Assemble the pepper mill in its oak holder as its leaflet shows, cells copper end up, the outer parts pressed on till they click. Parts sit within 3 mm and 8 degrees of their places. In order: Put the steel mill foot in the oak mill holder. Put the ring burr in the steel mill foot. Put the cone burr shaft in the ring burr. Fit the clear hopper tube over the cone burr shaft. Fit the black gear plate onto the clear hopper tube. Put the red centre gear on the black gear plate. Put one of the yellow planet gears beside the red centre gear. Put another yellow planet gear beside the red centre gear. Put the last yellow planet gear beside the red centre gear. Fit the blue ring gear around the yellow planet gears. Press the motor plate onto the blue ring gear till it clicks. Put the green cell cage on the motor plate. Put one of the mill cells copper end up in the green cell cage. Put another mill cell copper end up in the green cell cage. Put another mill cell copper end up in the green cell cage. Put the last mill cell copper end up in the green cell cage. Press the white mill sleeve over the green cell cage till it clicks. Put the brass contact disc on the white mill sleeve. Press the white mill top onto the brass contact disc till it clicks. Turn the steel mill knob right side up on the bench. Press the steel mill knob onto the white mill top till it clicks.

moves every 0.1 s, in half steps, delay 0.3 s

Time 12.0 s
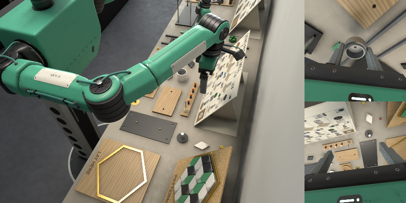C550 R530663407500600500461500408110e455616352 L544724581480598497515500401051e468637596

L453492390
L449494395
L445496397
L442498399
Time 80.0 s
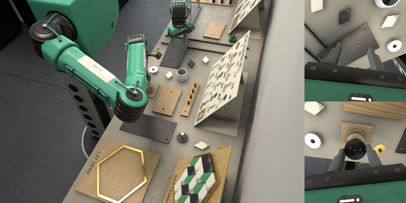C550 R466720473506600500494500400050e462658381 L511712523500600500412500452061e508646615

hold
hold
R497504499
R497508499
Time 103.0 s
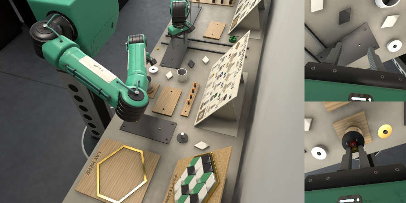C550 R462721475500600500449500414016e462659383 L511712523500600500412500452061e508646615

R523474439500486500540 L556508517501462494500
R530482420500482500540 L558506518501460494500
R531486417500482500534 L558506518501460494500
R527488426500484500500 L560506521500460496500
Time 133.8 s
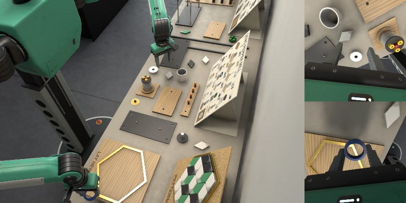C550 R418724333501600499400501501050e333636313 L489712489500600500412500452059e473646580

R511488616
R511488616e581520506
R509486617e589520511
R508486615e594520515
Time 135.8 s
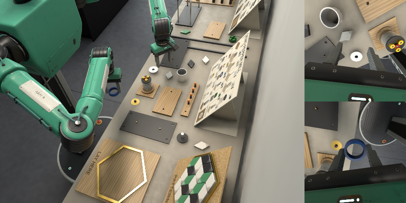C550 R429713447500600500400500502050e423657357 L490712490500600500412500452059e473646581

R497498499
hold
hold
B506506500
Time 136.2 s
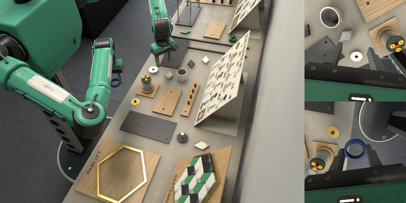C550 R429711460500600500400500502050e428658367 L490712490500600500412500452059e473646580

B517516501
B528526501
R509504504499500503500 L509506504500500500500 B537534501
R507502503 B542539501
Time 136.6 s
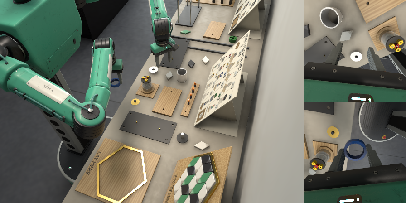C550 R430711460501600500400501502050e429658367 L490712490500600500412500452059e474646581

B543540501
B539536501
B531529501
B521519501
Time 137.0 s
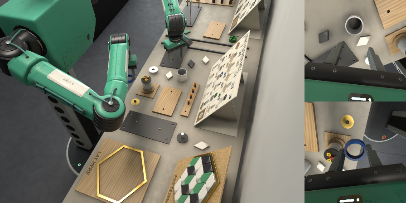C550 R449712467500600500400500502050e447658374 L509713497500600500412500452059e491646588

B510509501
hold
hold
hold
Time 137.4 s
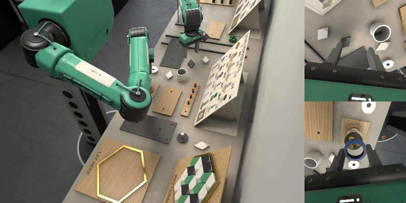C550 R466711475500600500400500502050e464658381 L526713505500600500413500451059e508646595

hold
hold
hold
hold
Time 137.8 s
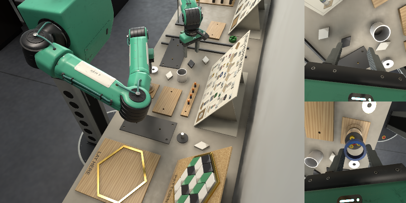C550 R465711474500600500400500502050e465658382 L525712505501600500413501451059e509646596

hold
hold
hold
R501510497
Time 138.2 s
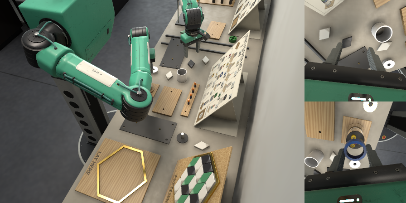C550 R466711475500600500400500502050e465658382 L526712505500600500413500451059e509646596

R503522493
R500524493
R497518495
hold
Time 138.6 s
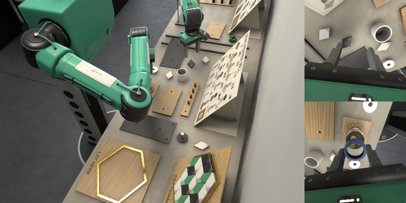C550 R466712474500600500400500502050e465659382 L526712505500600500413500451059e509646596

R497502499
hold
hold
hold
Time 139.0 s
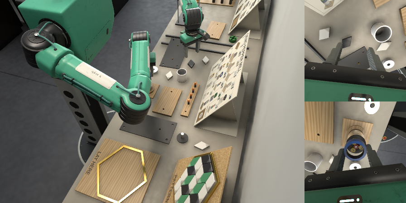C550 R466716474500600500400500502050e464661381 L526712505500600500413500451059e509646596

hold
R498498497500502500500
R497498495
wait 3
R494502499
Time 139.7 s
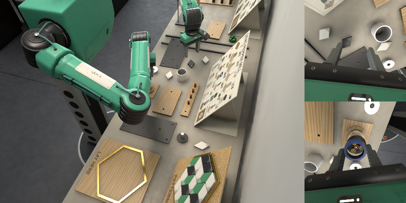C550 R466716473500600500400500503050e464661381 L526712505500600500413500451059e509646596

R492506498
R492508498
R494510499
hold
hold
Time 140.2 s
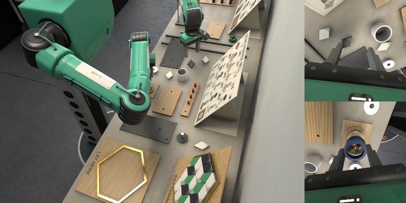C550 R466717473500600500400500503050e464661380 L526712505500600500413500451059e509646596

hold
R498504501
R500510500
hold
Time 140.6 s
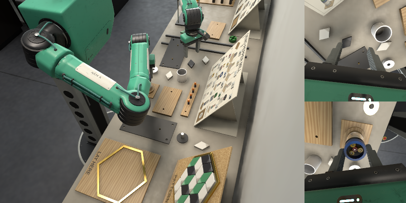C550 R466718473500600500400500502050e463662380 L526712505500600500413500451059e509646596

R497502499
hold
hold
R497498499500500500514
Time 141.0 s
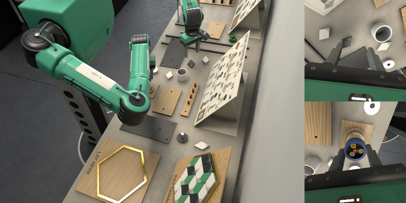C550 R466720473500600500400500502050e463663381 L526712505500600500413500451059e509646596

R499498498500500500510
hold
hold
hold
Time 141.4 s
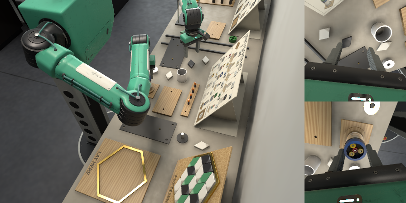C550 R466720473500600500400500502061e463663381 L526712505500600500413500451059e509646596

hold
R498478497
R500456493500498500500
R511454476500490500500
R520466457500480500500
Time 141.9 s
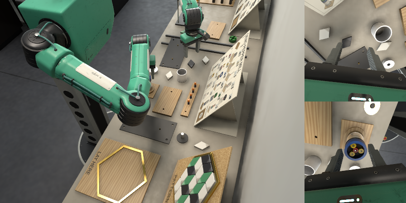C550 R466720473500600500400500502060e463663381 L526712505500600500413500451059e509646596

R533486435500470500500
R539502422500464500476
R541512415500462500500
R543514414500462500500
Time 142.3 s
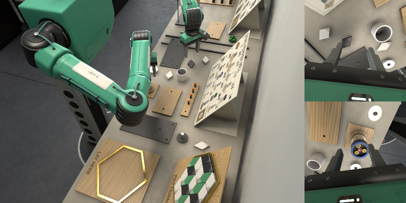C550 R469711467500600500400500493060e463657376 L526712505500600500413500451059e509646596

R543516417500462500500
R543516417500462500500
R541514415499462498500
R539514412499462498500
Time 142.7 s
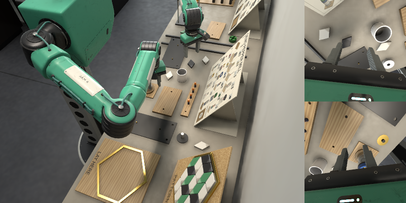C550 R479714450499600500406499466036e454651362 L526712505500600500413500451059e509646596

R539514415500462500500
R540514416500462500500
R543512417502462499500
R541512415500462500500
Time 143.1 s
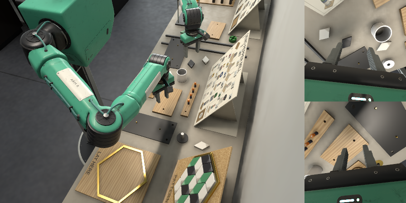C550 R487718432500600500419500442036e445648352 L526712505500600500413500451059e508646596

R543512414499460498500
R544512416499460498500
R542514420500462500500
R537516427500466500500
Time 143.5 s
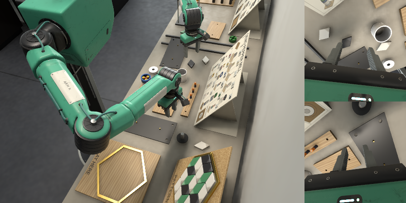C550 R497721415499600500438500422036e438645346 L526712505500600500413500451059e508646596

R527522445499474498500
R516526464499486498500
R505518485499494498500
hold
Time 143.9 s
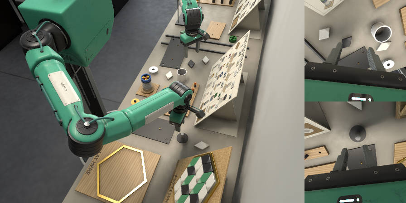C550 R505724398499600501460500408036e435644343 L526712505500600500413500451059e508646596

hold
hold
hold
hold
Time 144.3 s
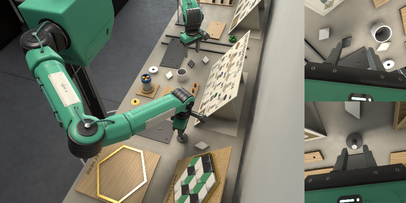C550 R507727395500600500464500407036e434645343 L526712505500600500413500451059e508646596

hold
hold
R498498501
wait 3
R498512501
R499526503
R498536501
R498538501
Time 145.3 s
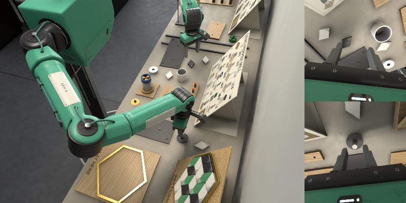C550 R507727396500600500464500407036e434645343 L526712505500600500413500451059e508646596

R497532502e511512510
R498524501500500500500
hold
hold
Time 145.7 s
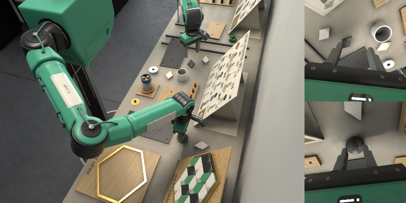C550 R507735396500600500464500407036e435649345 L526712505500600500413500451059e508646596

R497498499
R497498499500500500464
hold
hold
hold
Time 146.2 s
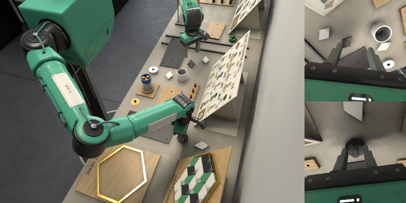C550 R507737396500600500464500407036e436650345 L526712505500600500413500451059e508646596

hold
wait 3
R498474501
R497448507
R487424525
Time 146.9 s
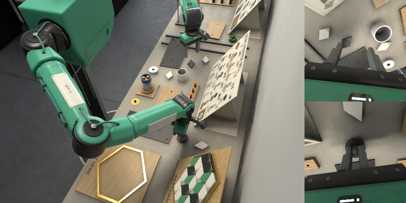C550 R507737396500600500464500407015e436650345 L526712505500600500413500451059e508646596

R473420547
R459432570
R448452591
R445468600
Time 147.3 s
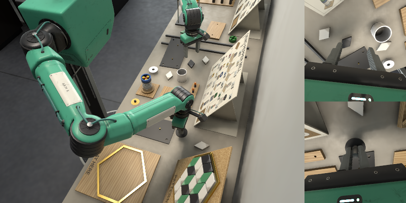C550 R506726399500600500464500407015e435646344 L526712505500600500413500451059e508646596

R443474601
R444476599
R444476599e544500536
R442474600e549496540
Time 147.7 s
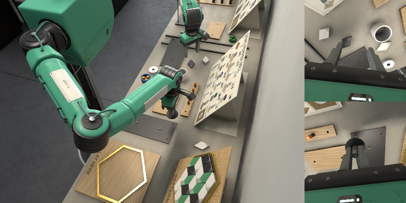C550 R496717418500600500464500407015e438642346 L526712505500600500413500451059e508646596

R439474599
R439476599
R442476600
R442476600
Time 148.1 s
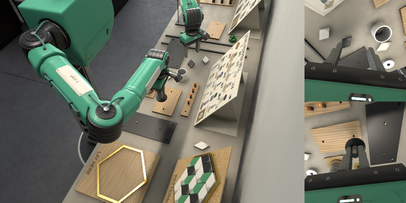C550 R486713436500600500464500407015e447642353 L526712505500600500413500451059e509646596

R444478599
R450492590
R458508573
R473520543
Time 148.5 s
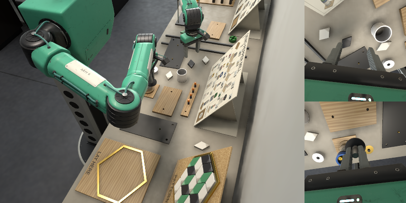C550 R473707459500600500464500407015e459643366 L526712505500600500413500451059e509646596

R486524518
R493518504
hold
hold
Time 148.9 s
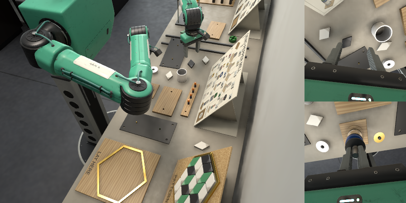C550 R466709473500600500464500407015e468647380 L526712505500600500413500451059e509646596

hold
R502506499
R504514500
R502512499
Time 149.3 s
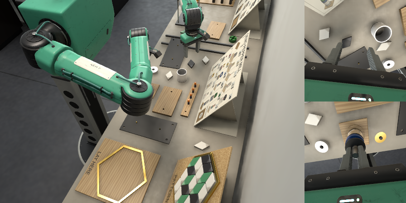C550 R465711473500600500464500407015e468649381 L526712505500600500413500451059e509646596

hold
hold
hold
hold
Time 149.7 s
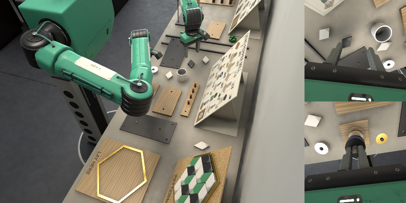C550 R466713473500600500464500407015e468650381 L526712505500600500413500451059e509646596

R497502499
R497504499
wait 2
R498500501
R498498501
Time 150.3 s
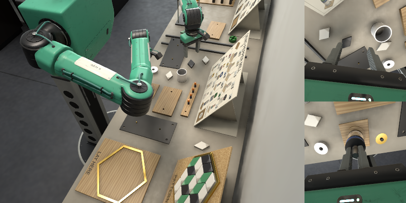C550 R466714473500600500464499407015e468650381 L526712505500600500413500451059e509646596

R498496501
hold
R500496500
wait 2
R498496501
hold
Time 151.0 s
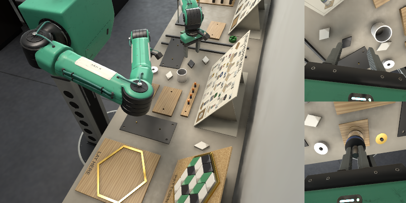C550 R466714473499600499464499407015e468650381 L526712505500600500413500451059e509646596

R497498499
R497500499
hold
R497500499502500499514
R497500499502500499510
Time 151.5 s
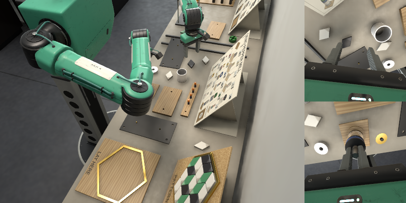C550 R466714473499600499464499407015e468650381 L526712505500600500413500451059e509646596

hold
R497500499
hold
hold
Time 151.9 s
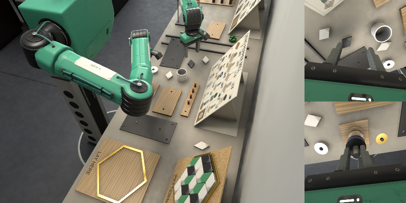C550 R466714473500600500464500407026e468650381 L526712505500600500413500451059e509646596

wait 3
R496500498
hold
hold
R497498499
hold
R498486497 L507500507500504500506
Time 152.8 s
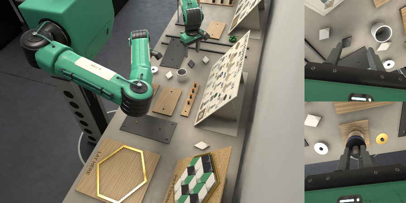C550 R466714473500600500464500407025e467650381 L526712505500600500413500451059e509646596

R497464495 L524504523500510500500
R502444480 L545508542500518500500
R506432456 L564512561500524500500
R511448427500500500535 L578516572500528500500
R512480403 L583518576502530499500
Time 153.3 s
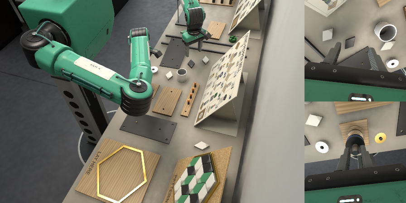C550 R466709472500600500464500407025e468648380 L529713508500600500410500456065e508646597

R513506388 L584518575501532497500e489490516
R515514384 L584516575501532497500
R517514388 L584514578499532498500
R521514390 L580516580500532500500
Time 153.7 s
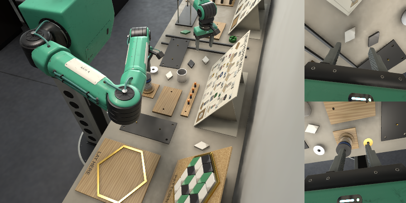C550 R469702456500600500464500407058e460641367 L546717523500600500403500475065e504645603

R519516391 L581516577502532499500
R518518385 L584516575502532499500
R516518382 L587518575501532497500
R515516384e420488455 L587518575501532497500e521506470
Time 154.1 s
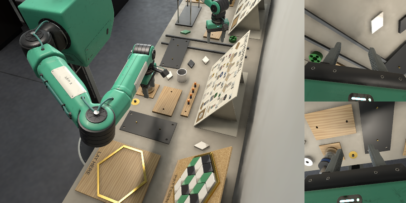C550 R473705433500600501464501407060e443640348 L564721539500600499400500498065e502644606

R516516389e428488464 L584520575502534499500
R515518392e432494470 L582520567502534499500
R514518397e440496476 L564526554502528499500
R513514412 L541530536
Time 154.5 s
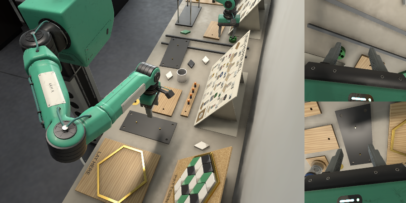C550 R477709409500600501464500407060e424638337 L583725555500600500402500521065e504645603

R510506440 L519526519501504497500
R502502473 L506512506
R499498494
hold
